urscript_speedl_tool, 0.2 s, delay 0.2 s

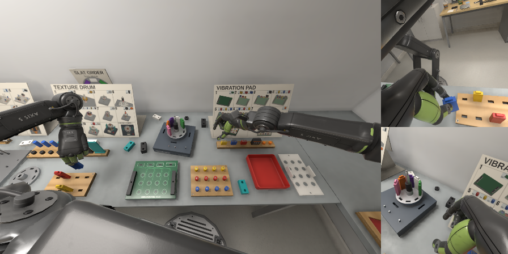R 122 448 363, -41 91 -7, -18 0 98, 28, tips 15 17 124, 15 77 125, 6 43 74, -10 40 66, -21 39 59. L -450 450 223, -33 93 -18, -49 0 87, 0, tips 15 -35 124, 16 -54 125, 6 -45 63, -10 -43 56, -22 -41 51. Base. Camera 613, 0 75 66, 100 0 0

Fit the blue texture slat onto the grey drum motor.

speedl(in_tool([0.000, 0.000, 0.000, 0.00, 0.00, 0.00]), a=5) # right
rq_move(181) # right
set_thumb([0.000, 0.000, 0.000]) # right
set_index([0.000, 0.000, 0.000]) # right
set_middle([0.000, 0.000, 0.000]) # right
set_ring([0.000, 0.000, 0.000]) # right
set_little([0.000, 0.000, 0.000]) # right
speedl(in_tool([-0.030, -0.013, -0.019, 0.24, 0.00, -0.61]), a=5) # left
rq_move(255) # left
set_thumb([0.000, 0.000, 0.000]) # left
set_index([0.000, 0.000, 0.000]) # left
set_middle([0.000, 0.000, 0.000]) # left
set_ring([0.000, 0.000, 0.000]) # left
set_little([0.000, 0.000, 0.000]) # left
set_base([0.000, 0.000, 0.00])
